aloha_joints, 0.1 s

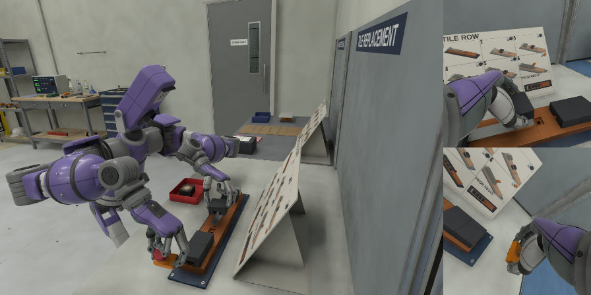R joints 142 50 -94 79 85 -66 7, 666 -275 126, 6 -16 -98, 93 36 0, 44, tips 15 16 124, 24 75 125, 6 75 126, -10 43 55. L joints 116 27 -71 115 34 -94 109, 589 -7 99, 35 -38 -85, -89 -43 -17, 51, tips 15 -13 124, 23 -80 125, 6 -79 125, -10 -43 56. Torso joints 290. Base. Camera 1081 -535 561, -62 70 -35, 76 65 -5
[2.019, 0.469, -1.243, 2.006, 0.596, -1.642, 1.911, 0.53, 0.015, -0.013, 0.124, 0.023, -0.080, 0.125, 0.006, -0.079, 0.125, -0.010, -0.043, 0.056, 2.484, 0.869, -1.644, 1.386, 1.479, -1.144, 0.126, 0.46, 0.015, 0.016, 0.124, 0.024, 0.075, 0.125, 0.006, 0.075, 0.126, -0.010, 0.043, 0.055, 0.290, 0.000, 0.000, 0.000]

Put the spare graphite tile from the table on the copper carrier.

[2.028, 0.355, -1.263, 1.890, 0.579, -1.582, 1.884, 0.37, 0.019, -0.054, 0.112, 0.022, -0.061, 0.122, 0.006, -0.060, 0.120, -0.010, -0.043, 0.056, 2.482, 0.869, -1.645, 1.387, 1.478, -1.142, 0.127, 0.31, 0.017, 0.040, 0.119, 0.023, 0.061, 0.122, 0.006, 0.064, 0.122, -0.010, 0.044, 0.055, 0.291, 0.000, 0.000, 0.000]
